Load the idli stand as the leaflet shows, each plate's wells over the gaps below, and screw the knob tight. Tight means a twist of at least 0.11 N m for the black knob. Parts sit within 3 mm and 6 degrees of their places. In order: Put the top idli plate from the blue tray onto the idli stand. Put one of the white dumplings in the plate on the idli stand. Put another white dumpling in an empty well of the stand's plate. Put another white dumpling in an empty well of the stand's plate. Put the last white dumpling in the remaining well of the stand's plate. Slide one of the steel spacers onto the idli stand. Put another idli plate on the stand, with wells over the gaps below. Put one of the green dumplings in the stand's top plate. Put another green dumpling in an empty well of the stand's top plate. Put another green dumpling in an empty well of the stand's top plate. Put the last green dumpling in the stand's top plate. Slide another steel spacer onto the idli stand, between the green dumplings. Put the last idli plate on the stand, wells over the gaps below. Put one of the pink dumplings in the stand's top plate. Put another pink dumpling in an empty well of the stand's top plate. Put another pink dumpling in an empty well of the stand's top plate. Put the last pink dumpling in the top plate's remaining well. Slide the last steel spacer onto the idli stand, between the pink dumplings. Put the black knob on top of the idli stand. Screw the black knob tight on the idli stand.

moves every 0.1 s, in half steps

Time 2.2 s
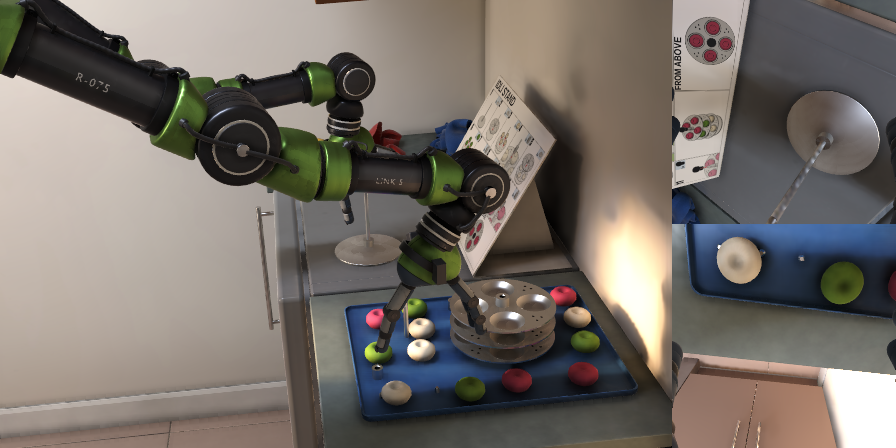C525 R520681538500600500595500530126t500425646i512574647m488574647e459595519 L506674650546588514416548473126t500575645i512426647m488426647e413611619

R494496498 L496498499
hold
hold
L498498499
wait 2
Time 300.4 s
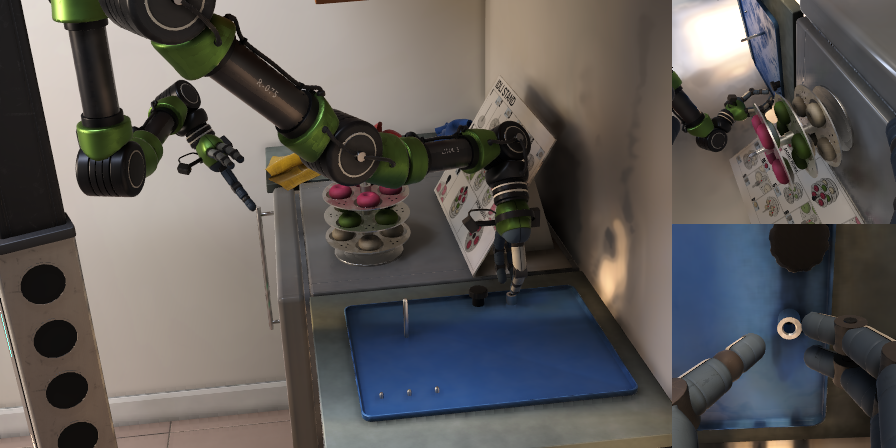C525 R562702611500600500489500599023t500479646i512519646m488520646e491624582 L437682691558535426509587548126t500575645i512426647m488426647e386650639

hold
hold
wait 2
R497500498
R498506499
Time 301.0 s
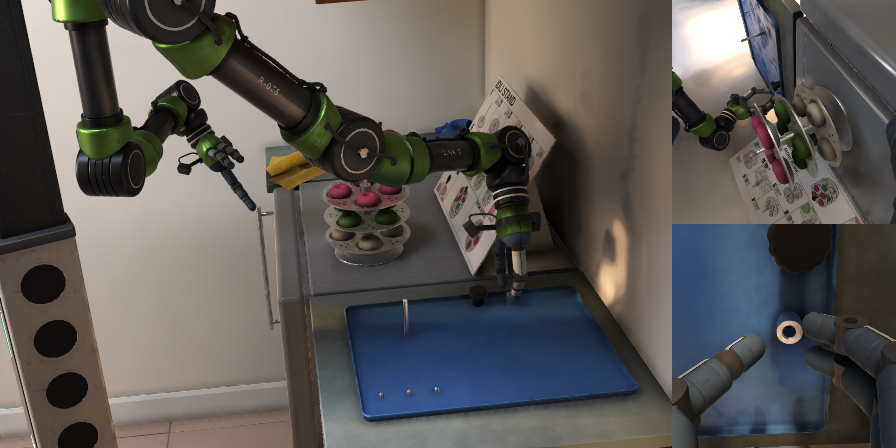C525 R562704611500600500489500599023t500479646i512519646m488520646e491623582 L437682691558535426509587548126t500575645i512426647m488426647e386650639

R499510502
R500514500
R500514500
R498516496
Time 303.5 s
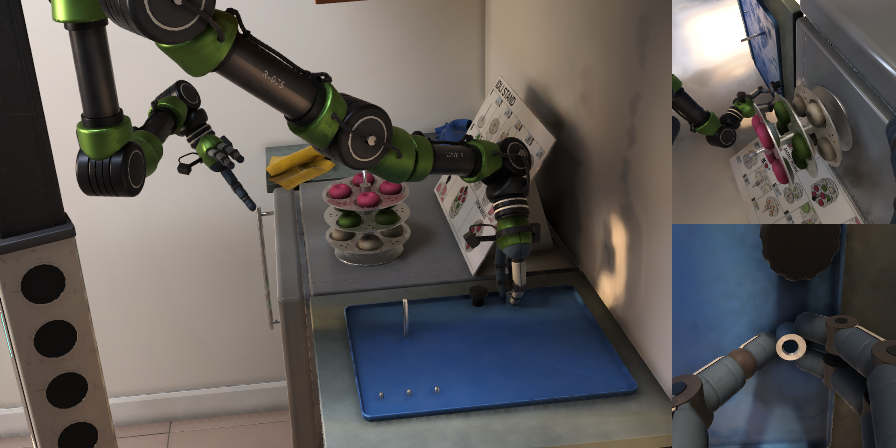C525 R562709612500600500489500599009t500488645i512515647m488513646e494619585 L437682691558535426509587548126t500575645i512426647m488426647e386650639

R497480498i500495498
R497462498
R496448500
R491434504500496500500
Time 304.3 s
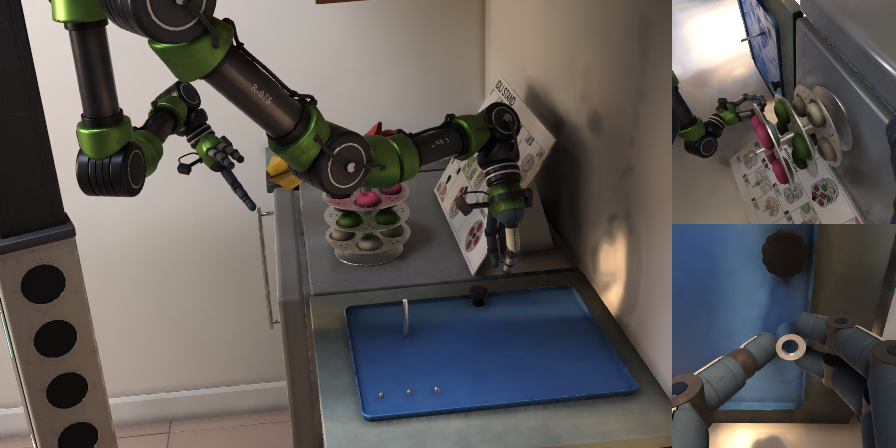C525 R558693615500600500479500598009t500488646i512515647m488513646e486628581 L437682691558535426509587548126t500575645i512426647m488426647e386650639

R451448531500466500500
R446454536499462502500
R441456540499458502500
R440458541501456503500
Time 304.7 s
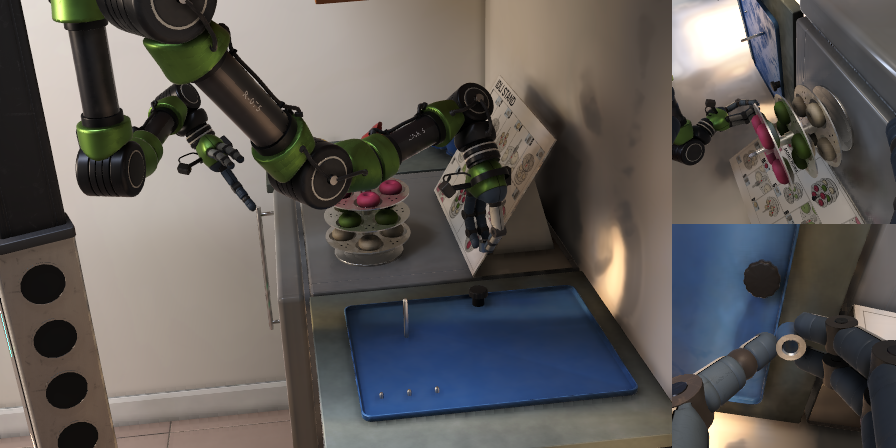C525 R550685620500600500460500592009t500488646i512515647m488513646e478633580 L437682691558535426509587548126t500575645i512426647m488426647e386650639

R438458545501454503500
R438460545502454501500
R437460544500454500500
R435458543500454500500
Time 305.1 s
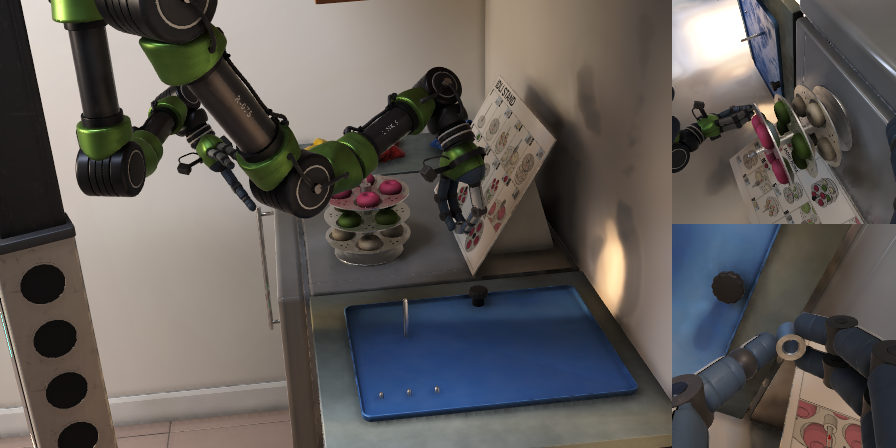C525 R541679628499600500438499579009t500488646i512515647m488513646e471636580 L437682691558535426509587548126t500575645i512426647m488426647e386650639

R435456543499454502500
R434456544501456503500
R436456545501456503500
R436456548501456503500
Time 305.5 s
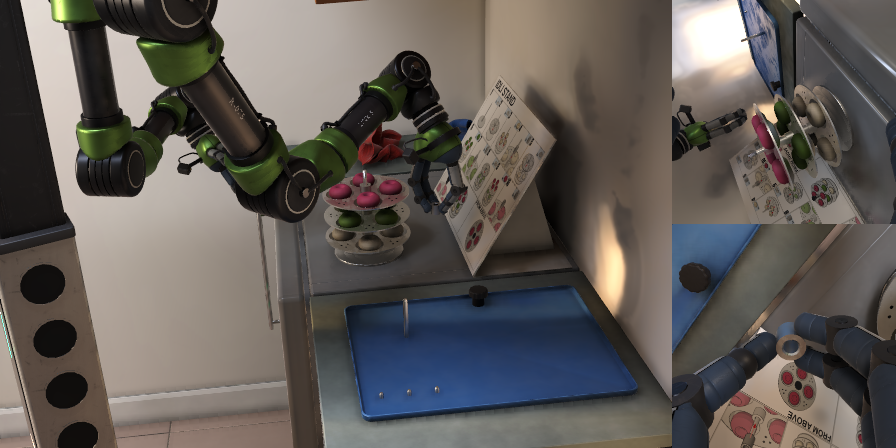C525 R531672635498600500421499562009t500488646i512515647m488513646e466638580 L437682691558535426509587548126t500575645i512426647m488426647e386650639

R435456550502454501500
R434454552502454501500
R432456555502456501500
R432460564501460503500
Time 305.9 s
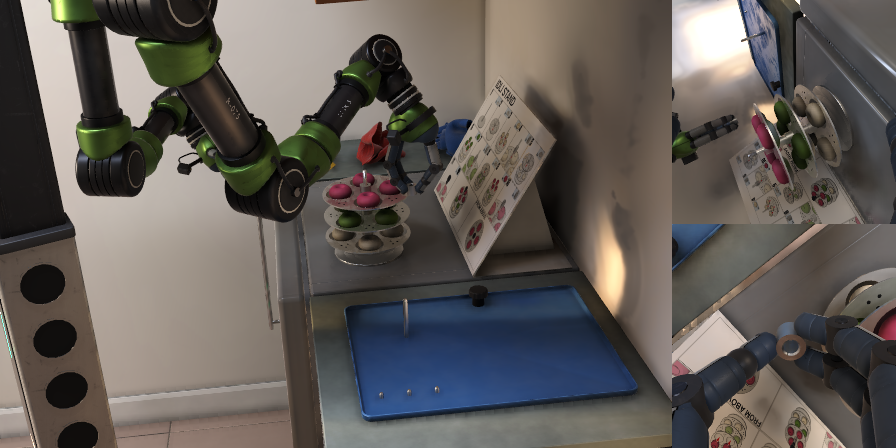C525 R521666644498600500409498541009t500488646i512515647m488513646e462639582 L437682691558535426509587548126t500575645i512426647m488426647e386650639

R431466573499466502500
R433474581500474500500
R435482585500482500500
R442490582
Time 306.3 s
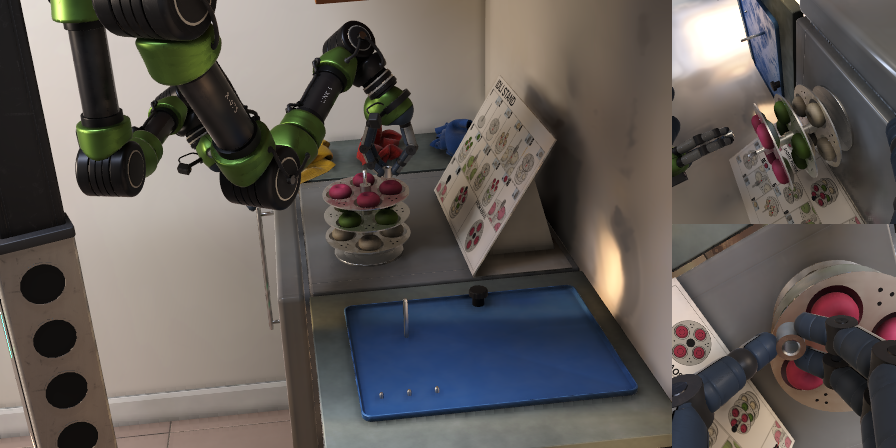C525 R510662656498600499404498527009t500488646i512515647m488513646e459637588 L437682691558535426509587548126t500575645i512426647m488426647e386650639

R451494575
R459500562
R466502550502500501500
R470506543
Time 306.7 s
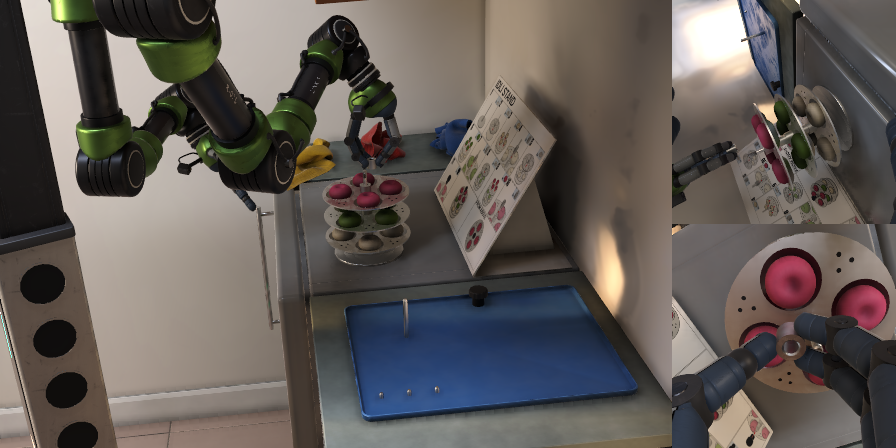C525 R504662667497600499404498526009t500488646i512515647m488513646e457633595 L437682691558535426509587548126t500575645i512426647m488426647e386650639

R475508539
R478508533
R483508525
R489506514
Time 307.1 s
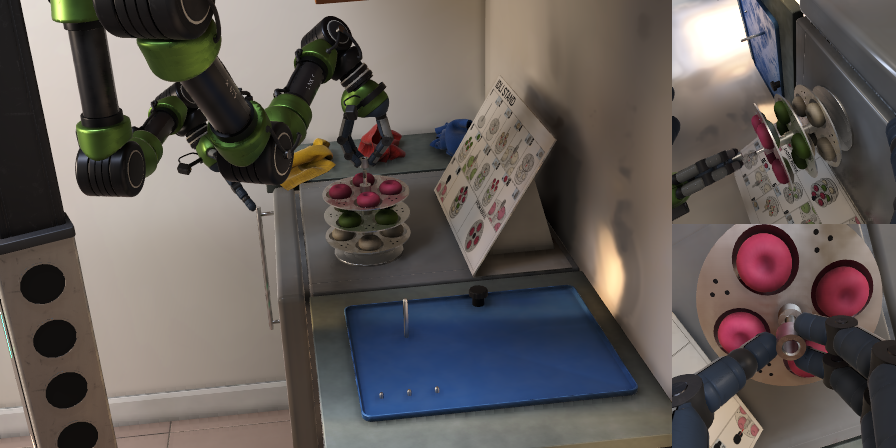C525 R501664672497600499404498527009t500488646i512515647m488513646e457631599 L437682691558535426509587548126t500575645i512426647m488426647e386650639

hold
hold
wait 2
R500500500
R500504500
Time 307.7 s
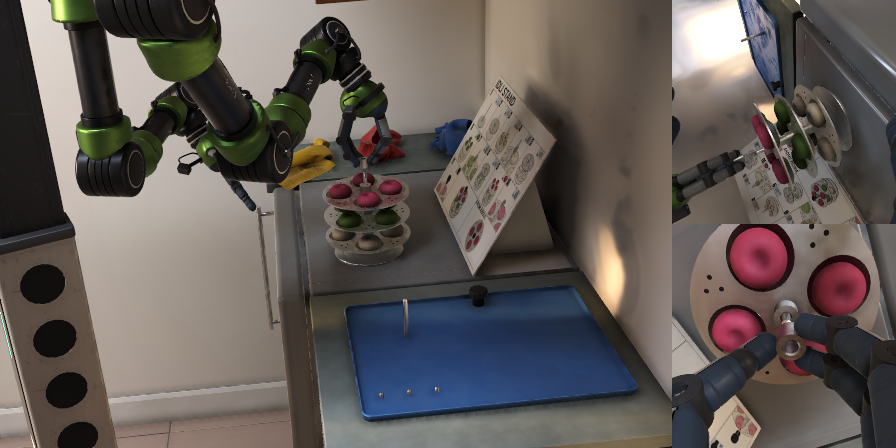C525 R500664673497600499404497526009t500488646i512515647m488513646e456630599 L437682691558535426509587548126t500575645i512426647m488426647e386650639

R502506501
hold
R500502500
hold
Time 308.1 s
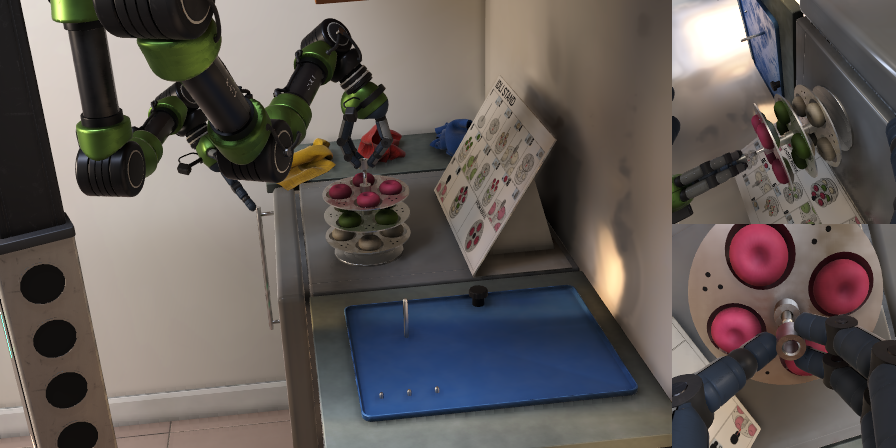C525 R501665673497600499404497526009t500488646i512515647m488513646e457630600 L437682691558535426509587548126t500575645i512426647m488426647e386650639

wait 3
R500500496
R500504496
R500506496
R499508497
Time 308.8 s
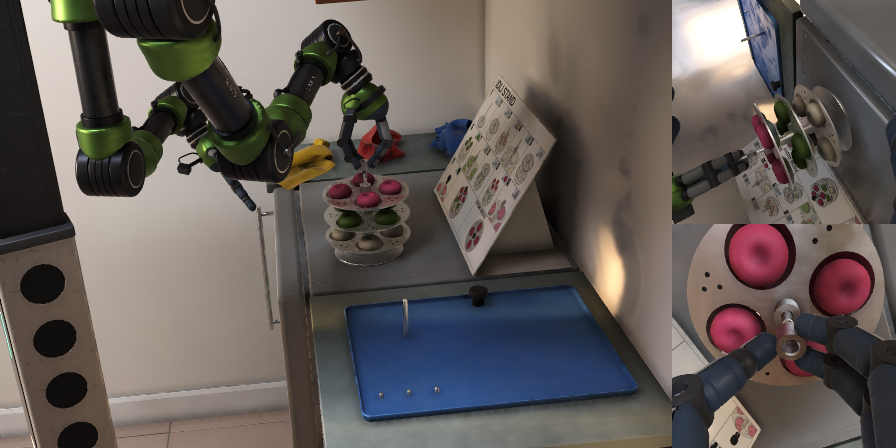C525 R501666673497600499404497526009t500488646i512515647m488513646e457630599 L437682691558535426509587548126t500575645i512426647m488426647e386650639

R499510497
R499512497
R499514497
R500514496
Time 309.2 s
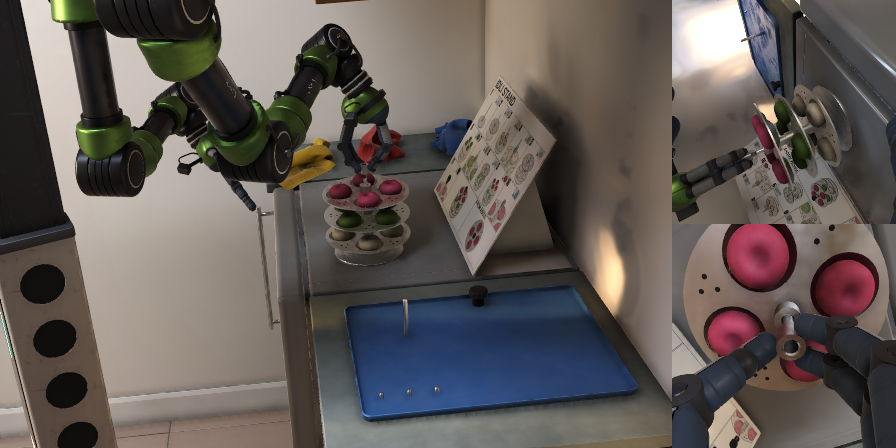C525 R501668673497600499404497527009t500488646i512515647m488513646e456630599 L437682691558535426509587548126t500575645i512426647m488426647e386650639

R499514497
R499514497
R499514497
R499516497
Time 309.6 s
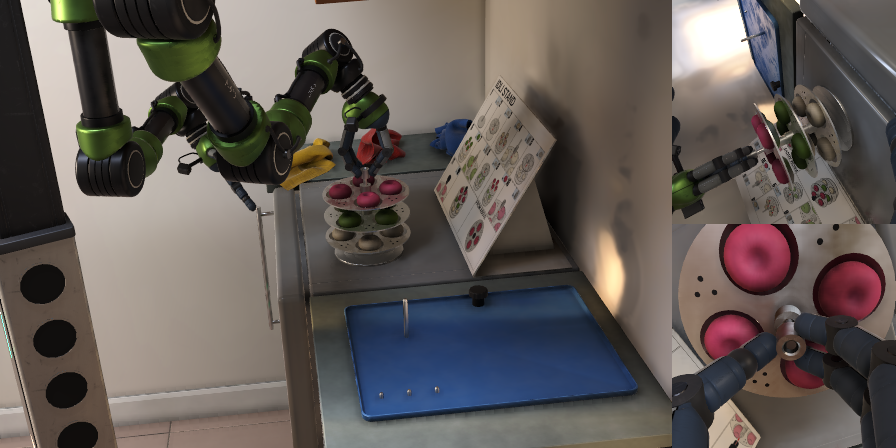C525 R501670673497600499404497526009t500488646i512515647m488513646e456631599 L437682691558535426509587548126t500575645i512426647m488426647e386650639

R499516497
R499514497
R499512497
R499510497
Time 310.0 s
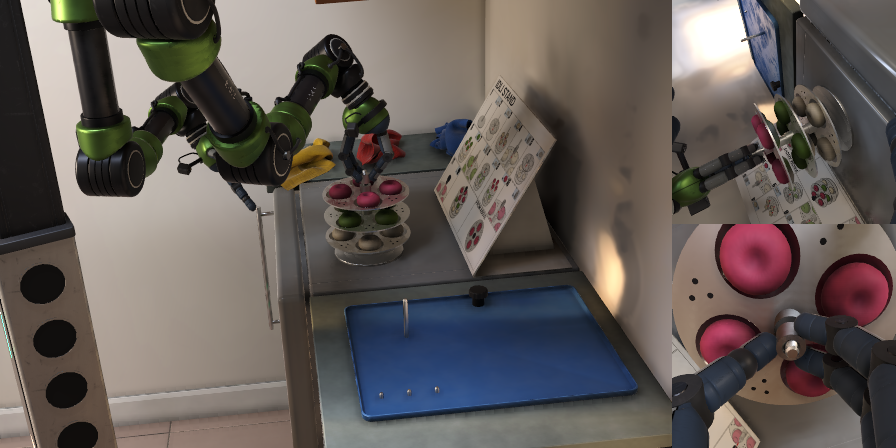C525 R501673674497600499404497526009t500488646i512515647m488513646e456631598 L437682691558535426509587548126t500575645i512426647m488426647e386650639

hold
hold
hold
hold
Rt500502499i500497499m500498499
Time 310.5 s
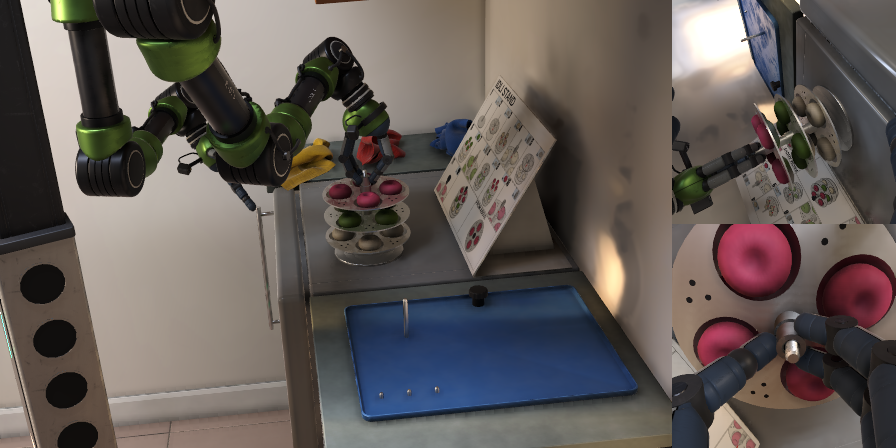C525 R501674674497600499404497526009t500488646i512515647m488513646e456631598 L437682691558535426509587548126t500575645i512426647m488426647e386650639

Rt500499500i500499500m500499500
Rt500498500i500502500m500502500
Rt500497500i500503500m500503500
Rt500496500i500504500m500505500
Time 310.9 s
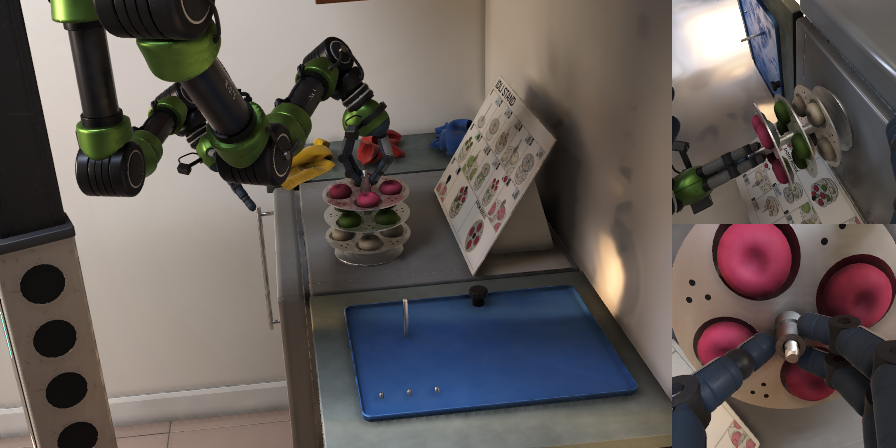C525 R501674674497600499404497526013t500486646i512517647m488515646e456631598 L437682691558535426509587548126t500575645i512426647m488426647e386650639

Rt500492500i500507500m500508500
Ri500505500m500505500
Ri500501500
hold
hold
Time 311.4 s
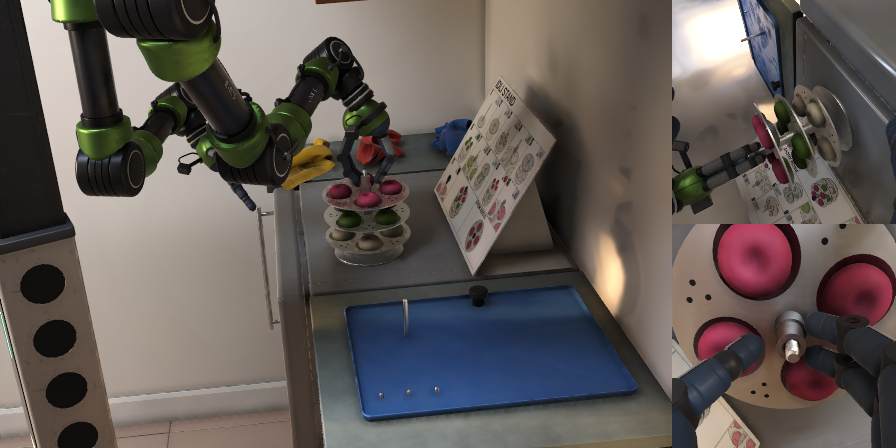C525 R501674674497600499404497526025t500478646i512520647m488520646e456631598 L437682691558535426509587548126t500575645i512426647m488426647e386650639

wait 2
R498490496
R498480496i500501500m500501500
R498462496
R499450495t500499500
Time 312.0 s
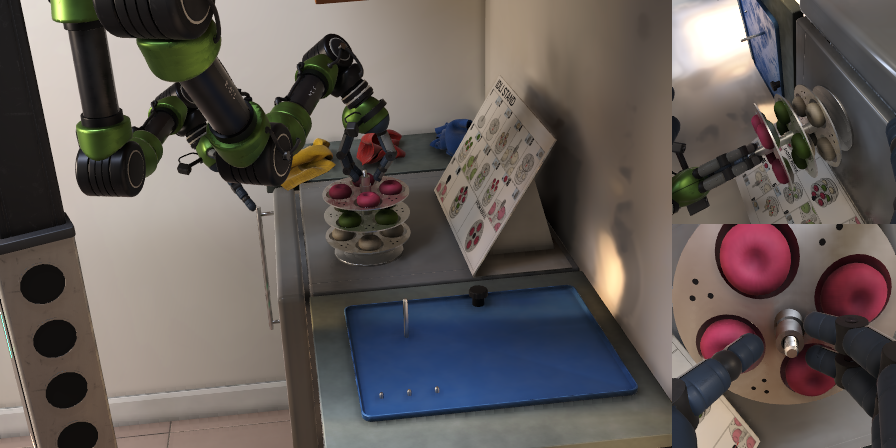C525 R501671673497600499404497526026t500478646i512521647m488521646e456631598 L437682691558535426509587548126t500575645i512426647m488426647e386650639

R502448492i500501500m500501500
R506454485t500497500i500502500m500502500
R520466470500498500500t500498500
R532478454501496498500t500497500i500504500m500504500
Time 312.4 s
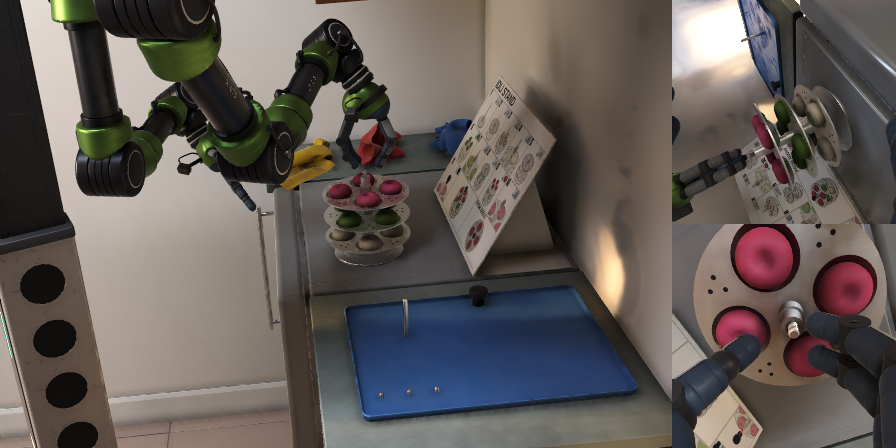C525 R502664672497600499404498526029t500476646i512522647m488522646e457631599 L437682691558535426509587548126t500575645i512426647m488426647e386650639

R547490433501494498500t500497500
R556498417501492498500t500497500i500504500m500503500
R564506408499490497500t500497500i500503500m500503500
R567514403499490497500t500497500i500503500m500503500
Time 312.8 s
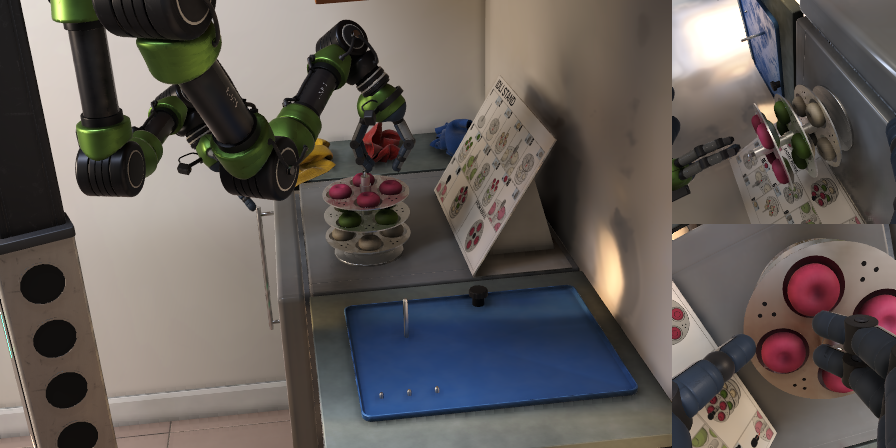C525 R510663661498600500403498522036t500473646i512526647m488526647e459635591 L437682691558535426509587548126t500575645i512426647m488426647e386650639

R568522401500490496500t500497500i500503500m500503500
R568530401502490497500t500497500i500503500m500503500
R572538399501490498500
R575544398501490498500t500497500i500502500m500503500
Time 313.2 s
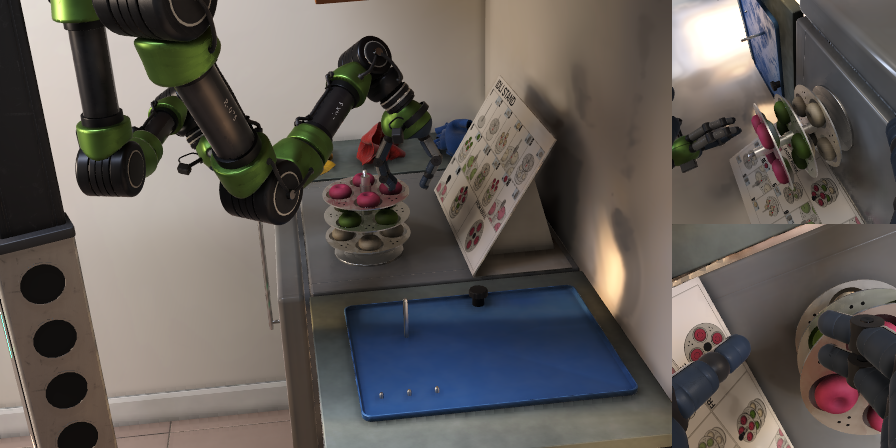C525 R521668646499600500401499517043t500470646i512529647m488529647e459640580 L437682691558535426509587548126t500575645i512426647m488426647e386650639

R578552397500490500500
R576556399501490498500i500502500m500502500
R578558400500490500500
R577558402499490497500t500499500i500502500m500502500
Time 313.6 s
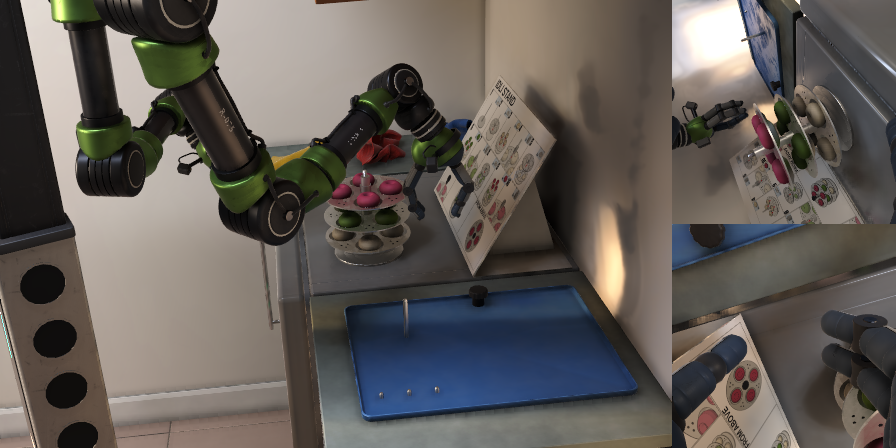C525 R533676631499600500401499511047t500468646i512531647m488531647e460643571 L437682691558535426509587548126t500575645i512426647m488426647e386650639

R573558409499490497500
R564560420499490497500t500498500
R550562432500492500500
R540564445500494500500
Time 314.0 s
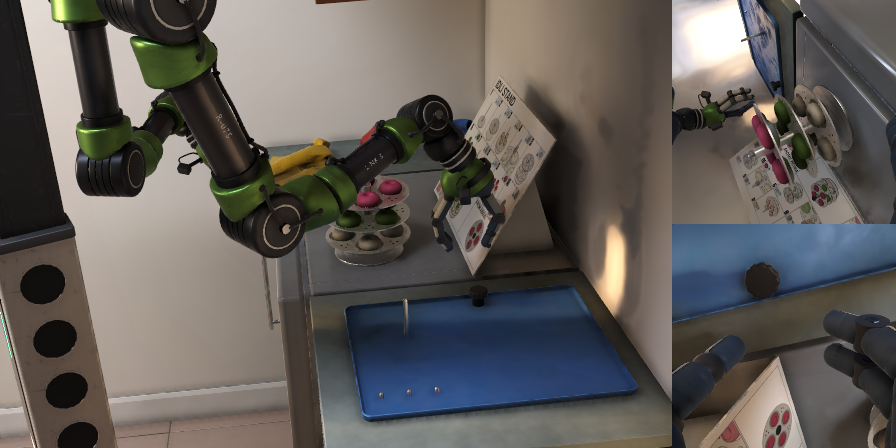C525 R544686618499600500400499506049t500466646i512532647m488533647e461645565 L437682691558535426509587548126t500575645i512426647m488426647e386650639

R525564462
R514564476501498498500
R504560489
R500556493
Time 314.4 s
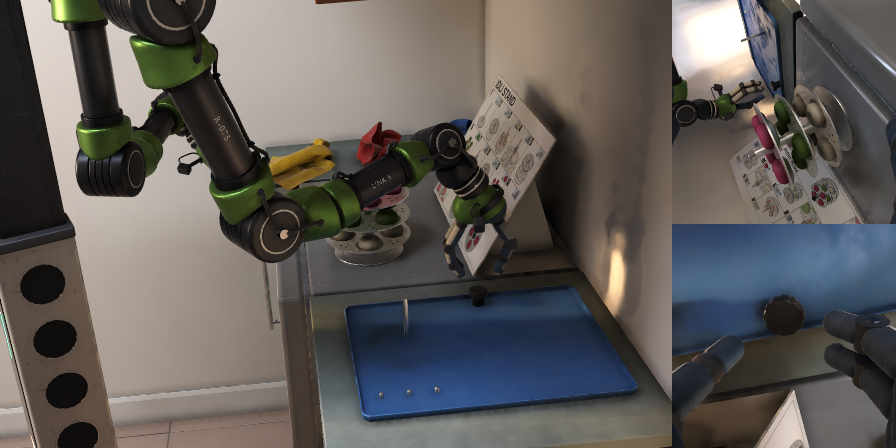C525 R548696613499600500400499505050t500466646i512532647m488533647e461645563 L437682691558535426509587548126t500575645i512426647m488426647e386650639

R498550496
R499546497
R500540500
R502532501
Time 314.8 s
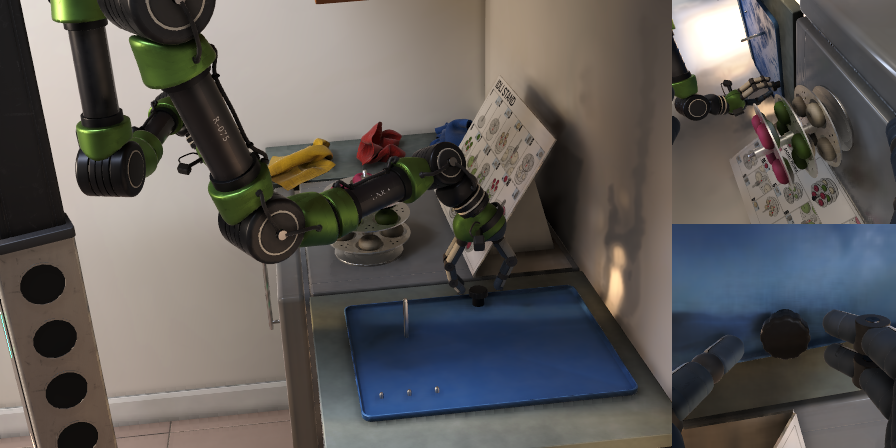C525 R548703613500600500400500505050t500466646i512532647m488533647e460645562 L437682691558535426509587548126t500575645i512426647m488426647e386650639

R500520500
hold
R498504499
hold
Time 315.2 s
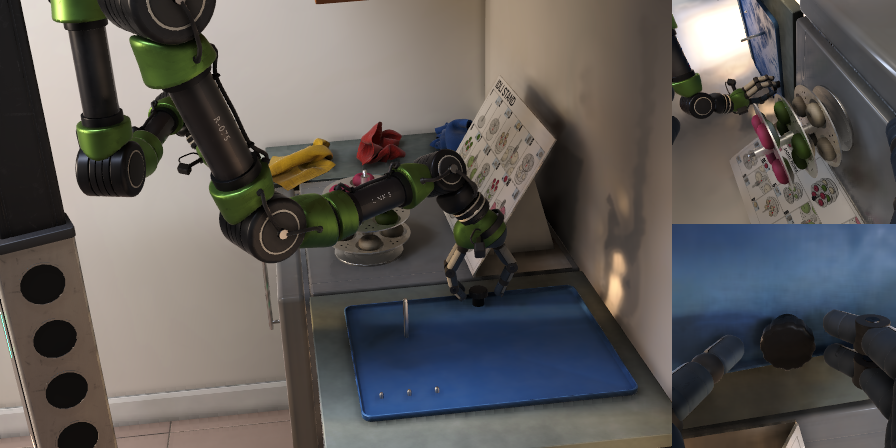C525 R548706613500600500400500504050t500466646i512532647m488533647e461645563 L437682691558535426509587548126t500575645i512426647m488426647e386650639

hold
hold
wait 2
Rt500505500i500494500m500495500
hold
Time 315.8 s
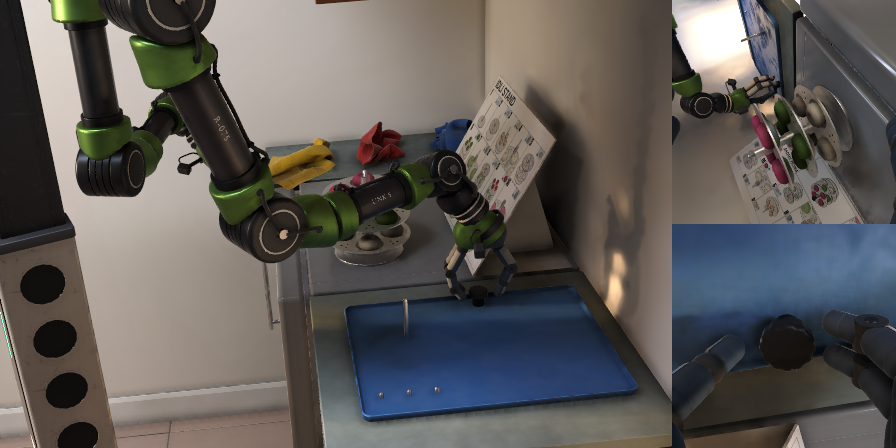C525 R548706613500600500400500504046t500467646i512530647m488531647e461645563 L437682691558535426509587548126t500575645i512426647m488426647e386650639

Rt500505500m500495500
Rt500506500i500494500m500495500
Rt500506500i500494500m500495500
Rt500506500i500494500m500495500
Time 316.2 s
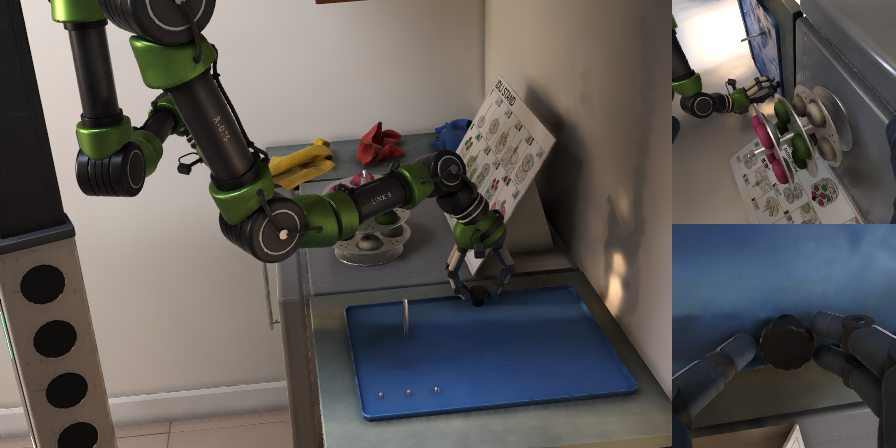C525 R548706613500600500400500504033t500474646i512523647m488525647e461645563 L437682691558535426509587548126t500575645i512426647m488426647e386650639

Rt500506500i500494500m500495500
Rt500506500i500494500m500495500
Rt500501499i500499499m500495500
Rt500502499i500497499m500499500
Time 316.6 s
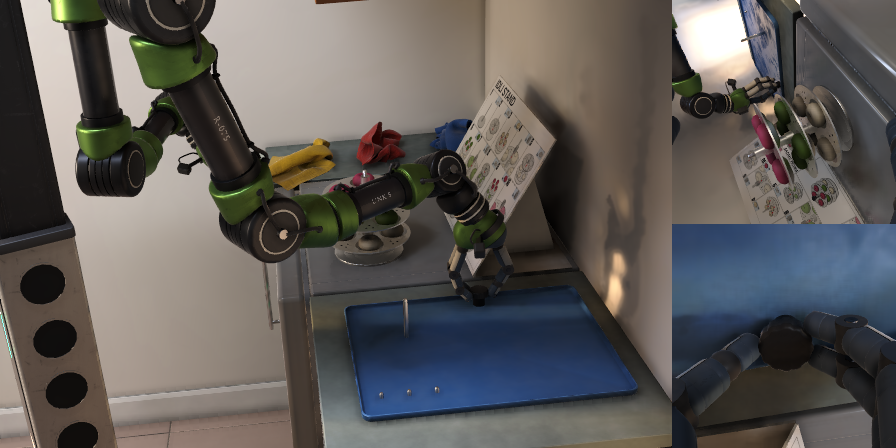C525 R548706613500600500400500504027t500477646i512521647m488521647e461645563 L437682691558535426509587548126t500575645i512426647m488426647e386650639

Rt500506498i500495498m500498499
Rt500509498i500494499m500497499
Rt500507498
hold
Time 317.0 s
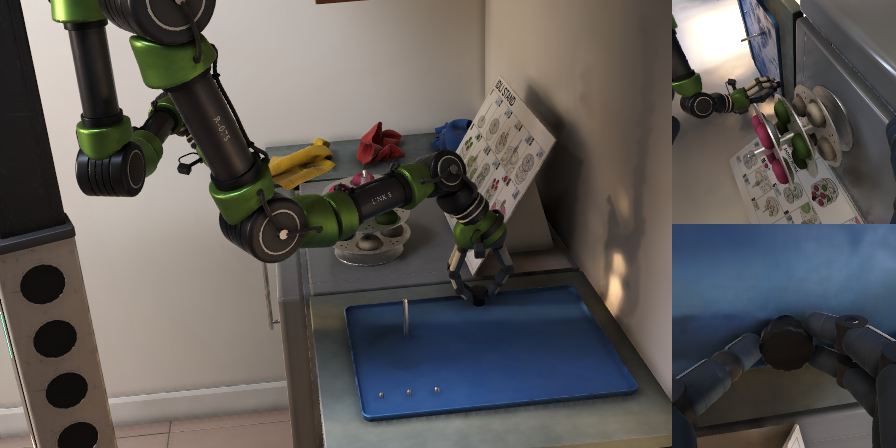C525 R548706613500600500400500504026t500478646i512521647m488522647e461645563 L437682691558535426509587548126t500575645i512426647m488426647e386650639

Ri500494498m500496499
hold
Ri500493498
hold
hold
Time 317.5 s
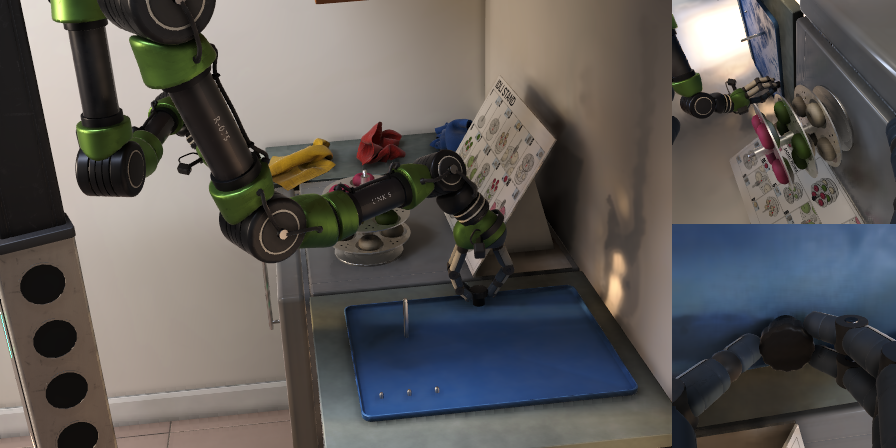C525 R548706613500600500400500504026t500478645i512521647m488522647e461645563 L437682691558535426509587548126t500575645i512426647m488426647e386650639

R499490497m500495498
R499478497
R499460497t500506498
R498444499t500507498m500496499
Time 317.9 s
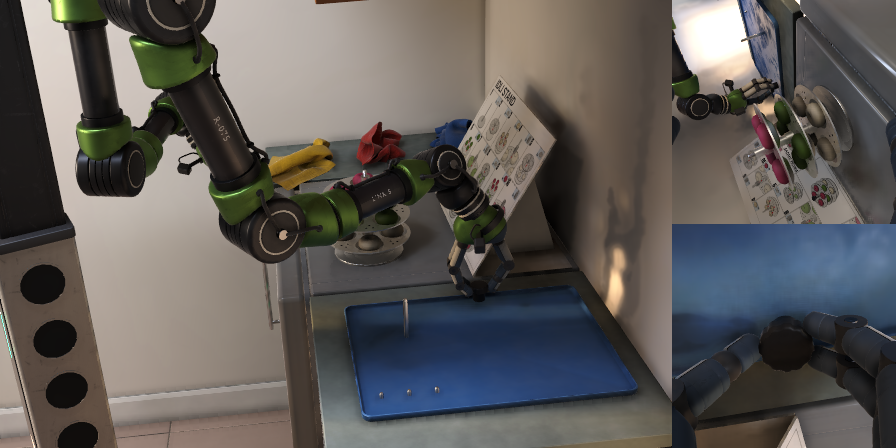C525 R548703613500600500400500505026t500478645i512520647m488521646e460645563 L437682691558535426509587548126t500575645i512426647m488426647e386650639

R495430504500498500500
R489422510
R478420522500494500500i500493498m500495499
R467422536500492500500
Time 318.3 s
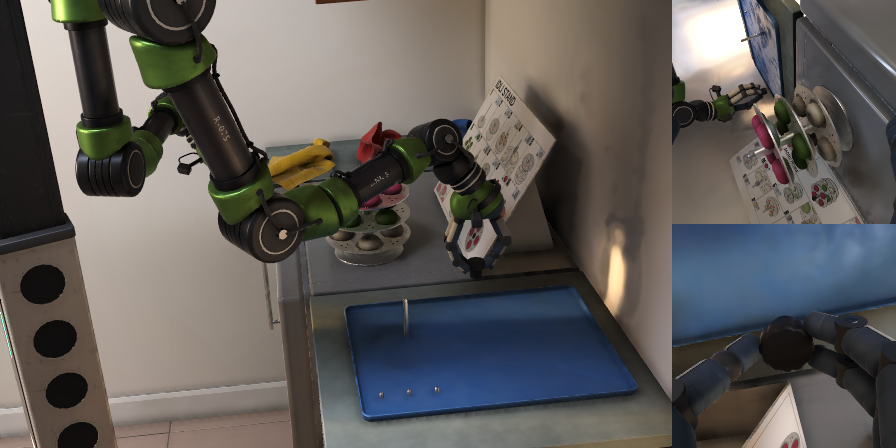C525 R546691615500600500400500503026t500478645i512520647m488521646e460645563 L437682691558535426509587548126t500575645i512426647m488426647e386650639

R452424553500488500500
R440424566500486500500
R433424574500482500500
R428424578500482500500
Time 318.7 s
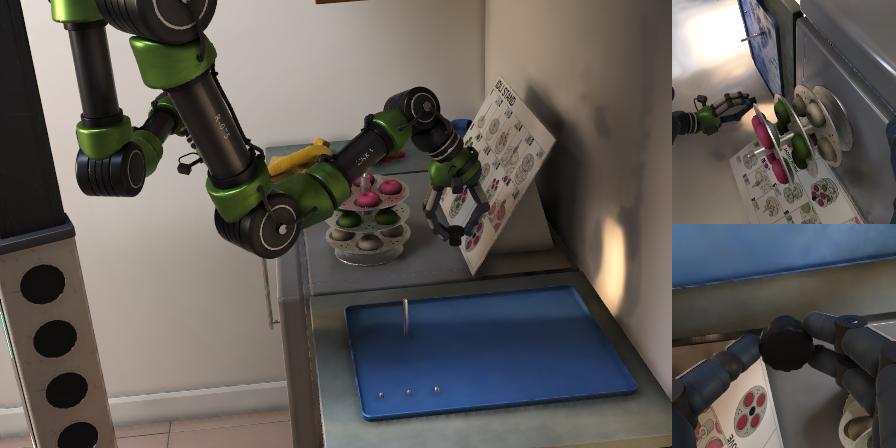C525 R537680625501600500400501495026t500478645i512520647m488521646e459645566 L437682691558535426509587548126t500575645i512426647m488426647e386650639

R427422584499480502500
R426422586499480502500
R424422588502480501500
R423428587502482501500
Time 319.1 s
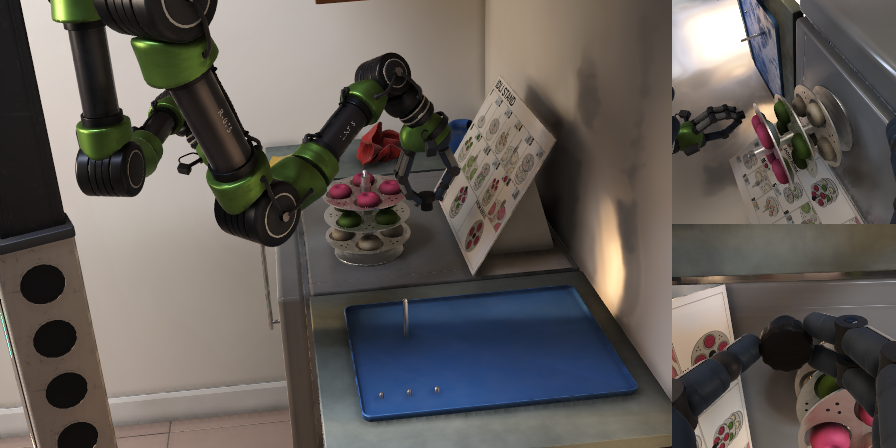C525 R526668639500600500401500484026t500478645i512520647m488521646e458643572 L437682691558535426509587548126t500575645i512426647m488426647e386650639

R424436588502484501500
R426448589500486500500
R427462591
R427474591499494502500
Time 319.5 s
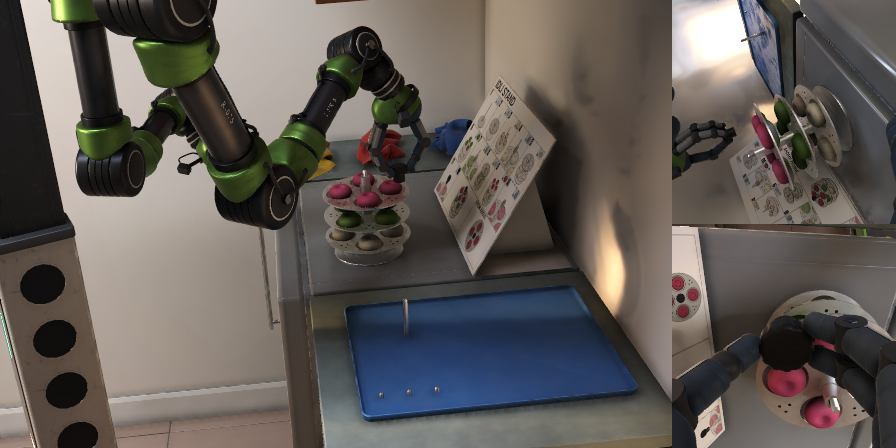C525 R515660653501600500403501477026t500478645i512520647m488521646e458641580 L437682691558535426509587548126t500575645i512426647m488426647e386650639

R433484586
R441492576502498501500
R452498562
R460502551
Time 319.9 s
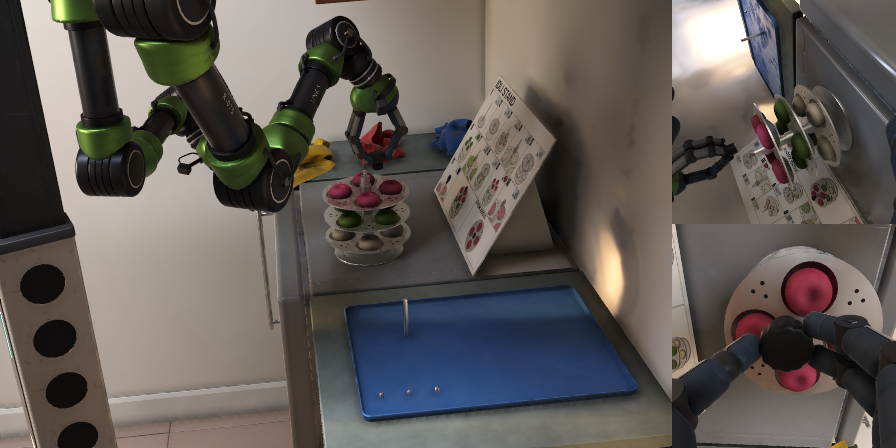C525 R506659665500600500403500476026t500478645i512520647m488521646e456637588 L437682691558535426509587548126t500575645i512426647m488426647e386650639

R466506542
R470506538
R476508532
R481510524
